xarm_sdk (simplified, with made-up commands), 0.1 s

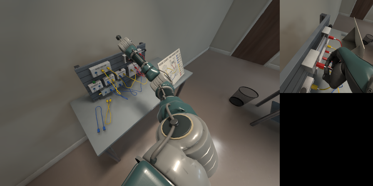R 622 -574 1043, 44 2 -90, -15 -98 -10, 0, tips 15 37 106, 19 53 109, 6 44 66, -10 42 58, -22 41 53. Base. Head -51 48. Camera 98 -68 1451, 42 -52 -74, -78 -63 0
arm.set_servo_cartesian([622.3, -573.8, 1043.3, -173.9, -25.8, -11.4])
arm.set_gripper_position(0)
arm.move_thumb(15.4, 37.5, 106.0)
arm.move_index(19.3, 53.0, 108.5)
arm.move_middle(6.1, 44.4, 66.1)
arm.move_ring(-9.7, 41.7, 58.4)
arm.move_little(-21.6, 41.0, 52.9)
base.move(0.0, 0.0, 0.0)
head.move(-51.0, 47.9)

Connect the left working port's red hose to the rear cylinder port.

arm.set_servo_cartesian([630.0, -571.0, 1045.4, -173.8, -26.1, -10.8])
arm.set_gripper_position(5)
arm.move_thumb(19.3, 51.5, 97.0)
arm.move_index(22.1, 37.0, 97.5)
arm.move_middle(6.1, 44.4, 65.1)
arm.move_ring(-9.7, 41.6, 59.0)
arm.move_little(-21.1, 41.1, 53.5)
base.move(0.2, -0.1, 0.0)
